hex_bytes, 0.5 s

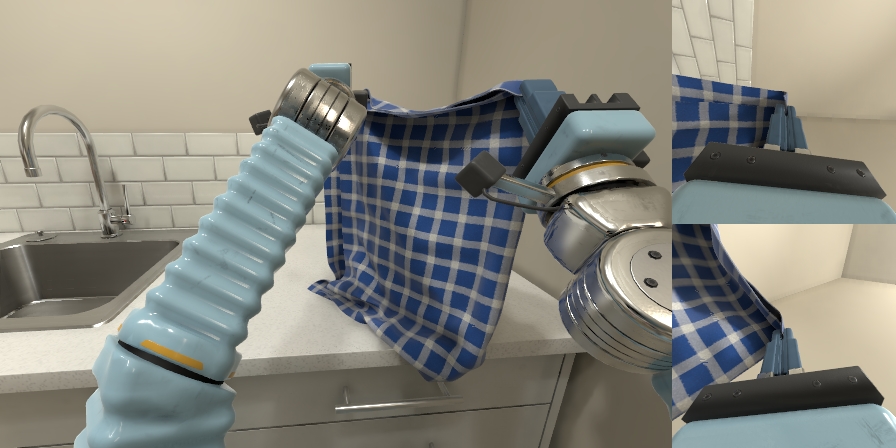R 209 -40 329, 9 -62 78, -7 -78 -62, 3. L 4 -60 502, 10 -22 97, -2 -98 -22, 3. Camera 1200, 0 29 96, 100 0 0

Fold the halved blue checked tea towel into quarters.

73F4528219247E57FFFFA7594989A99C271E7E9FFF
